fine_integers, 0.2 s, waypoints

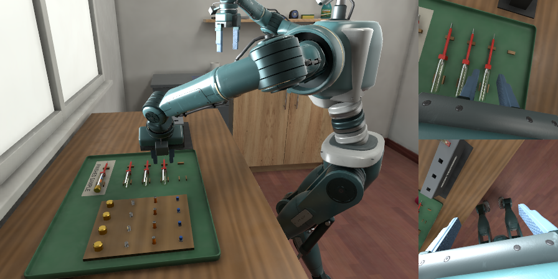R 417 -2 331, 0 0 -100, 0 -100 0, 110. L 354 465 65, 33 -38 -86, -75 -66 0, 34. Base. Camera -187 1048 442, 51 -77 -38, -84 -55 0
41673,-243,33083,-31415,3,3,11000,35365,46521,6500,25909,-11704,6990,3395,0,0,0

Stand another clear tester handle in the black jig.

41664,-252,33089,-31416,1,0,11000,35377,46480,6339,25905,-11715,6984,3395,-4,-1,0
